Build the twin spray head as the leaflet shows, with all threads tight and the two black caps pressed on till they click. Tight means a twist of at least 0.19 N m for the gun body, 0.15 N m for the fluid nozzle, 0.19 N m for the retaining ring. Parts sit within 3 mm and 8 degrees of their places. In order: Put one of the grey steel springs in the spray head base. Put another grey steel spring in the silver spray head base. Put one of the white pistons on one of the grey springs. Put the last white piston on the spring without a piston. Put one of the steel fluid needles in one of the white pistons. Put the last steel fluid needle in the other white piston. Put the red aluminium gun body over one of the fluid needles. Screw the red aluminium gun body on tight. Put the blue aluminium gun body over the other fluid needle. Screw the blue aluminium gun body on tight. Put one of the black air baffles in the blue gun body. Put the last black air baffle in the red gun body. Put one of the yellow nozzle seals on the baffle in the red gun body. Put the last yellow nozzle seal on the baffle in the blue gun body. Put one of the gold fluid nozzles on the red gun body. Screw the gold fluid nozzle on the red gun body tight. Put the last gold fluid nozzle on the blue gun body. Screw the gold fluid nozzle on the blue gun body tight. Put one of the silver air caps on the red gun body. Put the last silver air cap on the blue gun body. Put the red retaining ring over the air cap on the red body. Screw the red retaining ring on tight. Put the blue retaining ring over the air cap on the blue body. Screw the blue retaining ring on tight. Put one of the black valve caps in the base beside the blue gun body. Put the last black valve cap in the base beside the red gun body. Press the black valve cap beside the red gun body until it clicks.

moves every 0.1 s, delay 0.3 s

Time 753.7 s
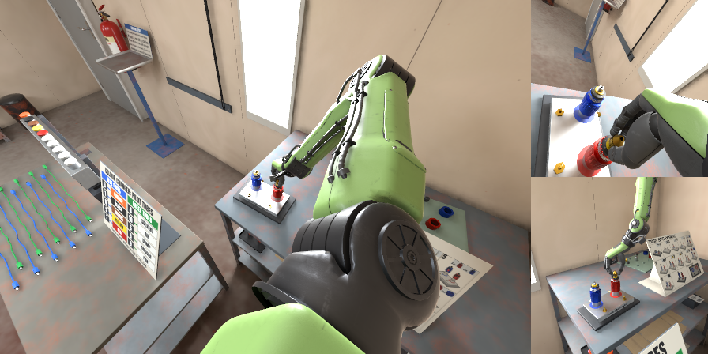C550 R514663380499600500468500595015t514530624i524559626m506560626r490543555e556550345 E448550

Rt501497500i500509500m500507500r500497506
Rr500498507
Ri500501500r500500506
R500500500500499500500
R500500500499494500500
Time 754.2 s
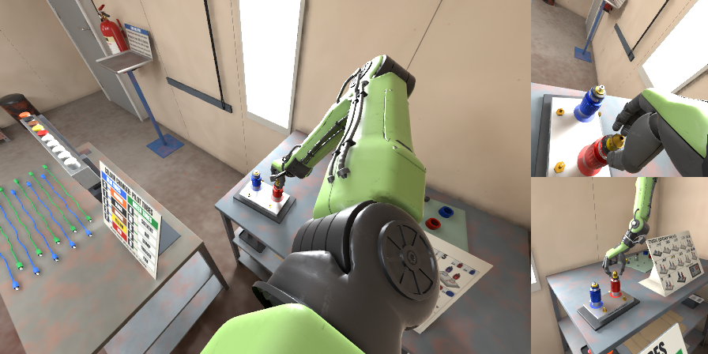C550 R514663380500600500468500595032t514523624i523570626m506570626r490540561e556550345 E448550

R500500500499488499500r500500501
R500500500499485500500
R500500500499484501500
R500499500500484501500
R500500500501484500500
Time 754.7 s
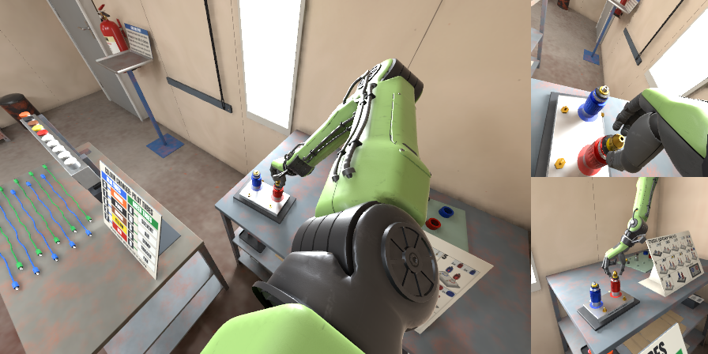C550 R514663380501600498457502590032t515523624i523571626m506570626r490540566e560551344 E448550

R499500499501485500500
R499500499501485500500
R499499500501484500500
R500499500501484500500
R500499499502485499500
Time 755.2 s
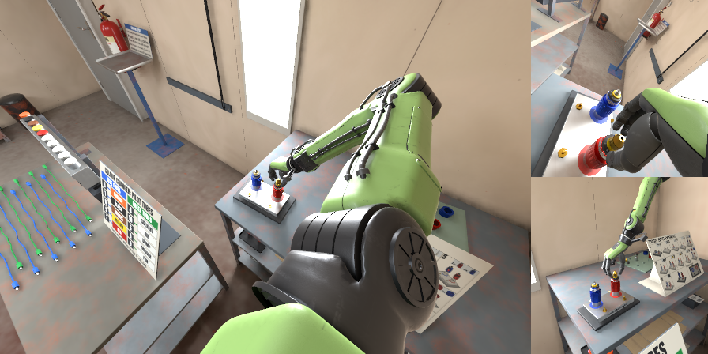C550 R514663379500600499434501575032t515523624i523571626m506570626r490540566e568556339 E448550

R500499499504485498500
R500499499505485498500
R500499498506484498500
R500499498506484498500
R500500499506485498500
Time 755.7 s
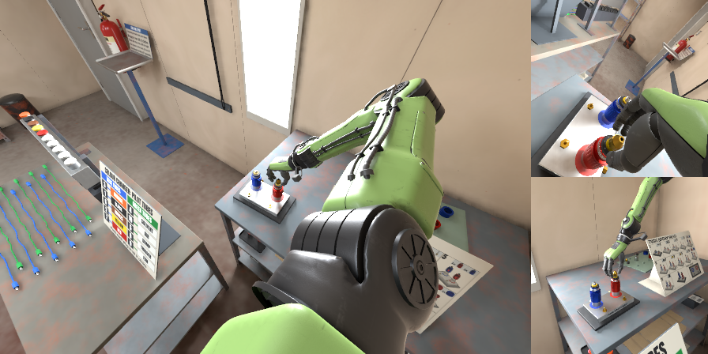C550 R514663380502600504415500553032t515523624i523571626m506570626r490540566e570557338 E448550

hold
R500500500501497499500
hold
hold
Rt500504500i500495500m500495500
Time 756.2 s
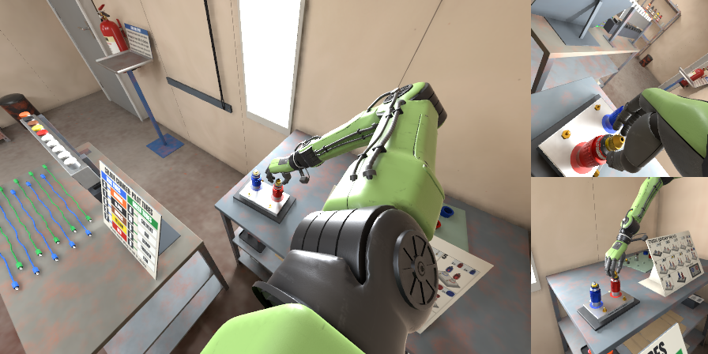C550 R514663379503599513406499533032t515523624i523571626m506570626r490540566e571558337 E448550

Rt500505500i500494500
Ri500494500m500494500
Rt500504500i500494500m500494500
Rt500504500i500494500m500494500
Rt500504500i500494499m500494499
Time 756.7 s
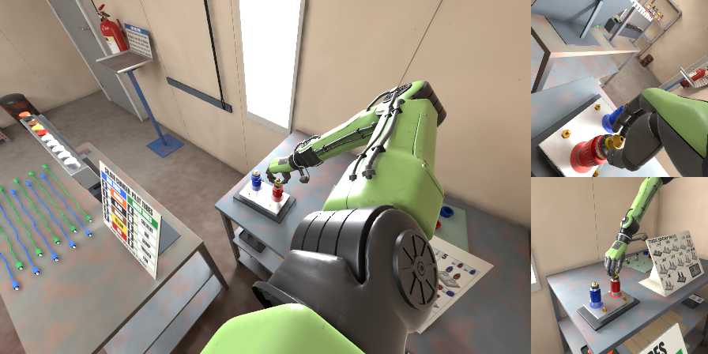C550 R514662380504599513406499533023t515527624i523566626m506566626r490540566e571558337 E448550

Rt500499500i500493500m500494500
Rt500503499i500497499m500498499
R500500499t501508498i499496498m500497498r500500498
Rt501512497i499496498m500497498r500500497
Rm500496498
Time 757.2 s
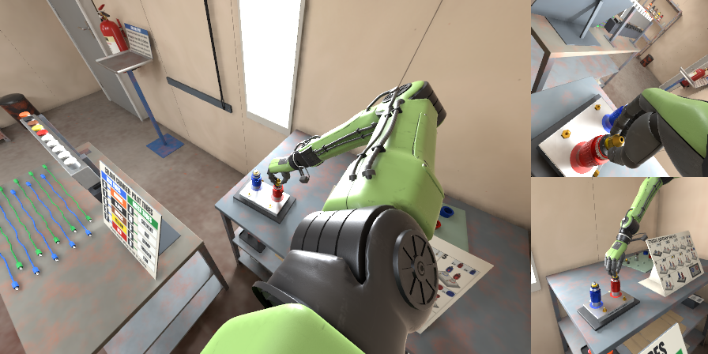C550 R514662380504599513406499533016t515528625i524559627m506559626r490540566e571558337 E448550

Ri499494498m500495498r500500497
R499499499500501500500r500500497
R499499500498506501500
R500500500495512502500r500500497
R500500501494515503500
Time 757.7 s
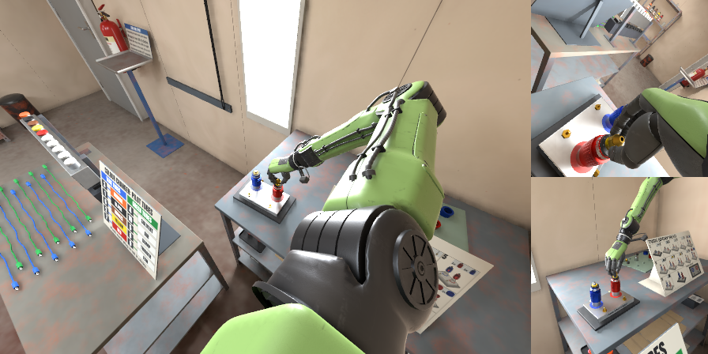C550 R514663379504599513406499533014t515530624i524559626m506560626r490540562e571558337 E448550

R500500501494515502500
R500500501495515502500t503510498r500501498
R500501501495516502500
R500501500497516501500
R500501500498515501500t503510497r500501499
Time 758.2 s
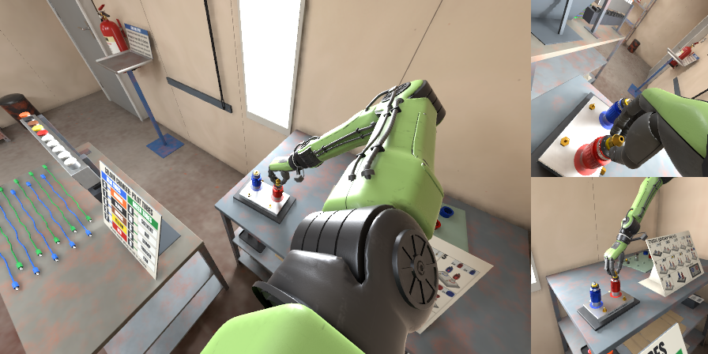C550 R514663380502600504415500553013t514531624i524559625m507560626r490541558e571558338 E448550

R500500500499515500500
R500500500500515500500
R500500500500516500500
R500500500499516501500
R500499500499515500500
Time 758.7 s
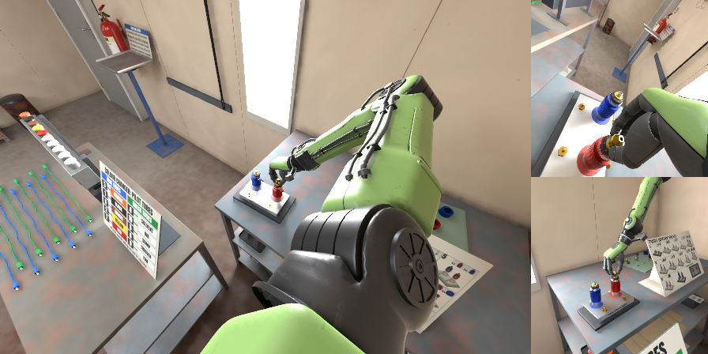C550 R514663380500600499433501574013t514531624i524559625m507559625r490542556e569556339 E448550

R500500500500515499500
R499500499501515499500
R499500499501515501500
R500500499501515503500t504510497r500501499
R501500499500516504500
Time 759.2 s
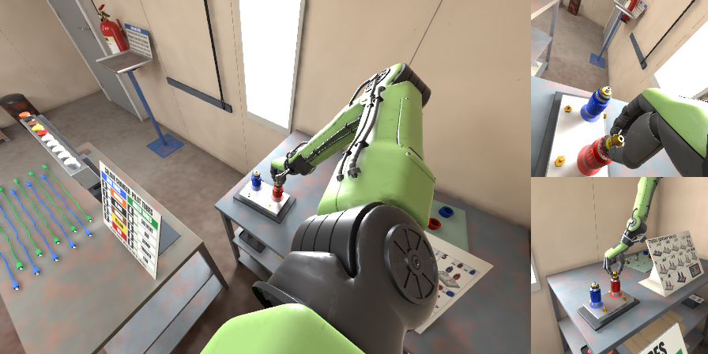C550 R514663380500600499456501590013t515531624i524559625m507559625r490542556e563553342 E448550

R501500499500516506500e488497505
R500500499499514507500e495500502
R500501499500509505500e499502500
R500500499t502507499i499496499m500496499e498500501
Rt501502500i500499500m500499500
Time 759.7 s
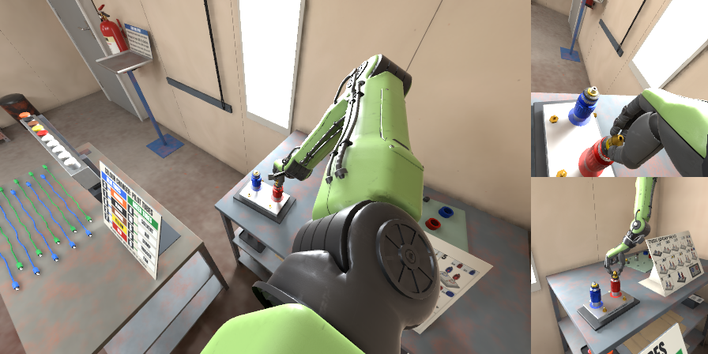C550 R514663380494600500480499598013t515531624i524559625m507559625r490543555e555550346 E448550

Rt500499500i500501500m500501500
Rt500498500i500502500m500502500
Rt500497500i500503500m500503500
Rt500496500i500504500m500504500
Rt500494500i500509500m500510500r500498504
Rt500496500r500497506
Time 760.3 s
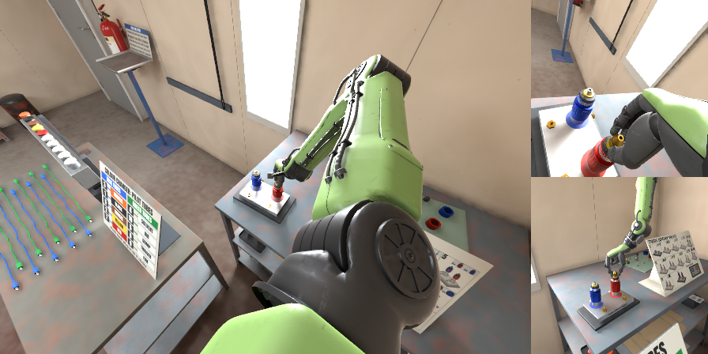C550 R514663380490599501488498599016t515529624i524561626m506561625r490543555e554550346 E448550

Rm500505500r500498508
hold
R500500500500499500500r500500504
R499500500500494497500
R499500500500488494500r500500502
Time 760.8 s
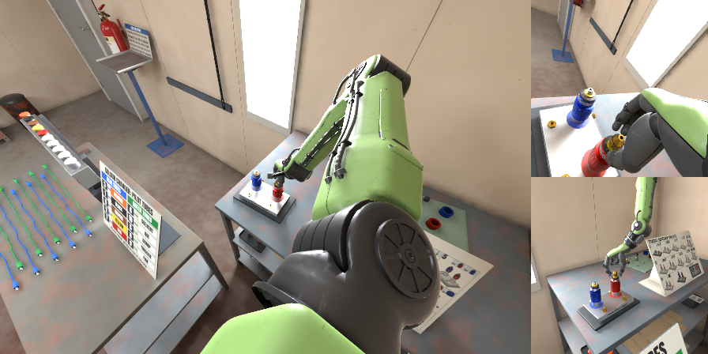C550 R514663380490599501488498599032t515524624i524570626m507571626r490540561e554550346 E448550

R498499500500485493500
R499499500500485494500
R499499500499485496500
R500499500499484498500
R500499500499484500500
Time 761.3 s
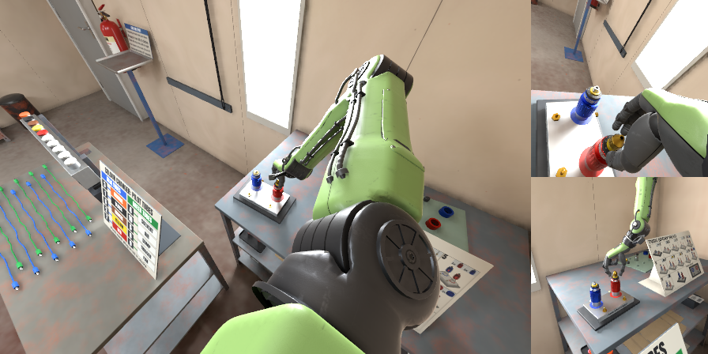C550 R514663380496600500474499597032t515523624i524570626m507571626r490540566e556550345 E448550

R500500499500485501500
R500500499500485501500
R499500499501485500500
R499500500501485500500
R500500500500485500500
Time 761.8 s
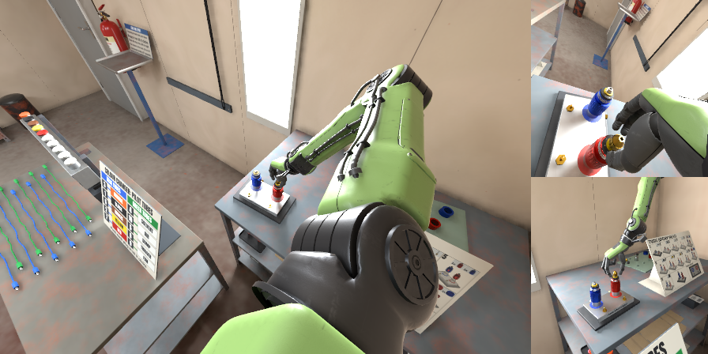C550 R514663380500600498451502587032t515523624i524570626m507571626r490540566e565554341 E448550

R500499500500484500500
R500499500501484499500
R500499499503485499500
R499499499504485499500
R500499499505485498500
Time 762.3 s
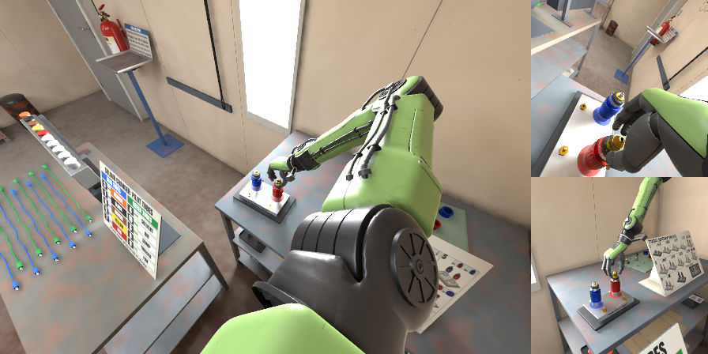C550 R514663380501600499427501568032t515523624i524570626m507571626r490540566e569557339 E448550

R500500498505485498500
R500500498506485498500
R500500499506486498500
R500499499504491498500
R500499500501496499500
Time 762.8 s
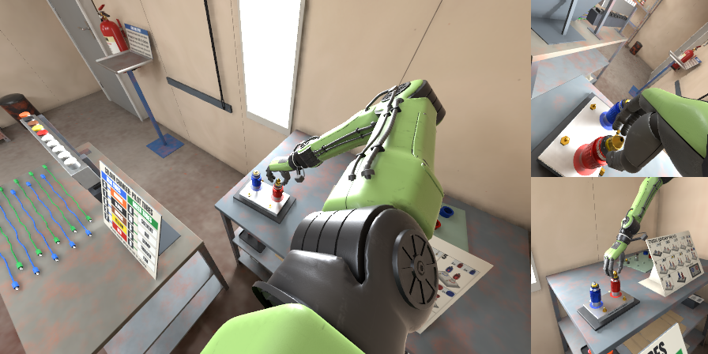C550 R514663379503600507411499546032t515523624i524570626m507571626r490540566e571558338 E448550

R500500500
hold
hold
hold
Rt500504501i499494500m500494500
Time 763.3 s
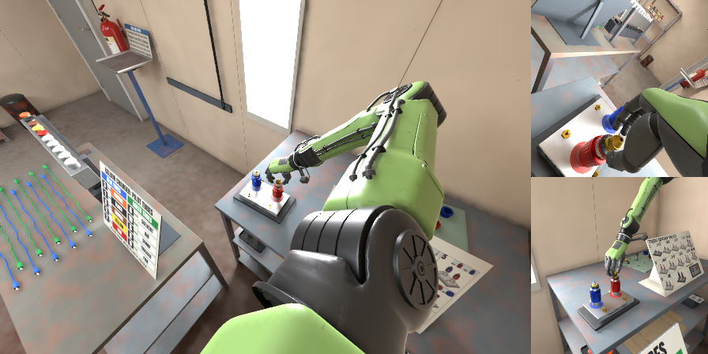C550 R514663379503599513405499533032t515523624i524570626m507571626r490540566e571558337 E448550

Rt500504501
Rt500505500i500493500m500494500
Rt500506500i500493500m500494500
Rt500506500i500494500m500494500
Rt500505500i500493500m500494500
Rt500501499i500498499m500494499
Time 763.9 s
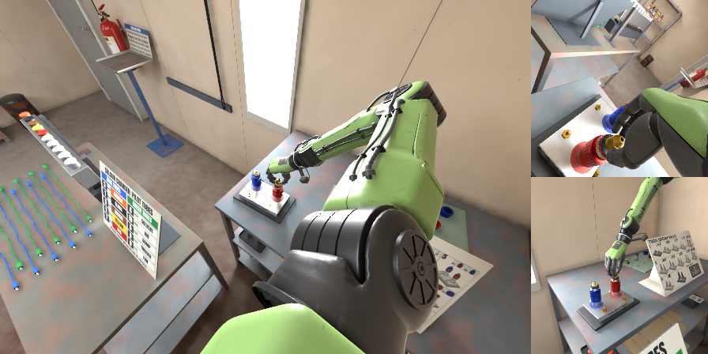C550 R514663379504599513406499533022t515527625i524564626m507565626r490540566e571558337 E448550

Rt500506498i499496498m500498498
Rt501511497i499495498m499497498r500500497
Rt501514496i499494498m499496497
Rr500500497
Rt501512497m500495498r500500497
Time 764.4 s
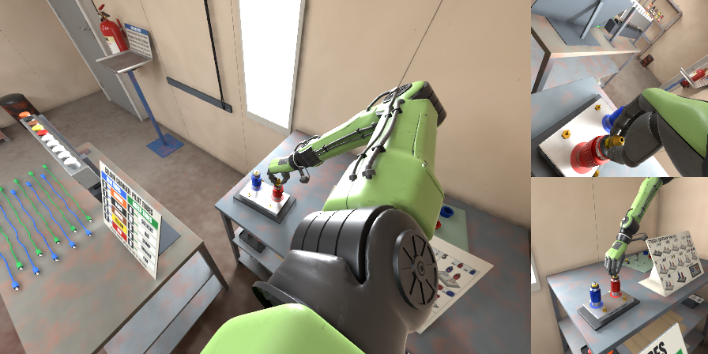C550 R514663379504599513406499533014t515530625i524559626m507559626r490540566e571558337 E448550

R499500500499503501500t501511497
R499500500496509501500r500500497
R500500501495514502500
R500500501494516502500r500501497
R500500501495516502500
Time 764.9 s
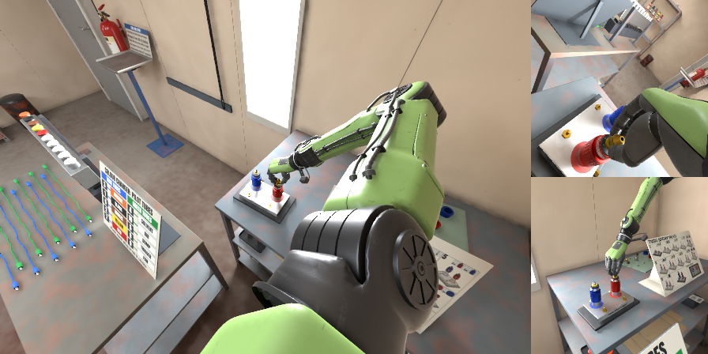C550 R514663379503599512406499534013t515532625i524559626m506560625r490541561e571558337 E448550

R500500501495515502500
R500501501496515502500t502511497r500501498
R500501500497516501500
R500501500499516500500
R500500500500515500500
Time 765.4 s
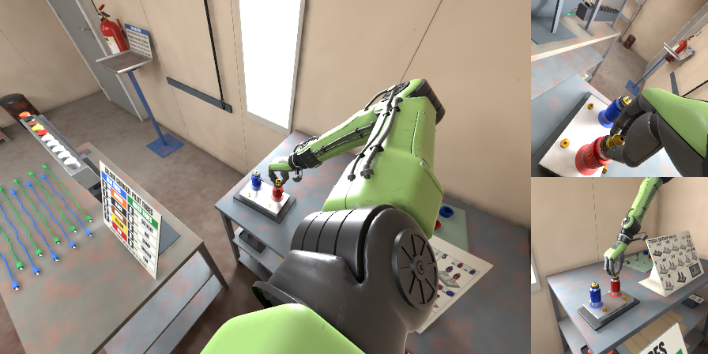C550 R514663380502600502418500558012t514532624i524559626m506560625r490542558e570557338 E448550

R500500500500515500500
R500500500499515501500
R500500500499515500500
R500500500499516499500
R500500500500516499500
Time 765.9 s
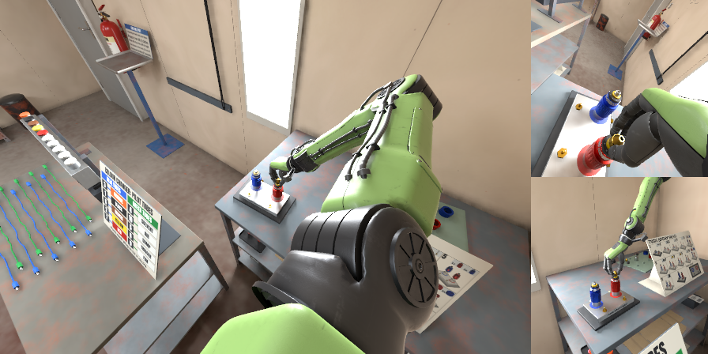C550 R514663380500600499437501578012t514531624i524559625m506560625r490542556e568556340 E448550

R500500500501515500500
R501500500501515502500
R501500500501515504500
R501501500500516505500t503512497i498494498r500501499
R501501500500516506500
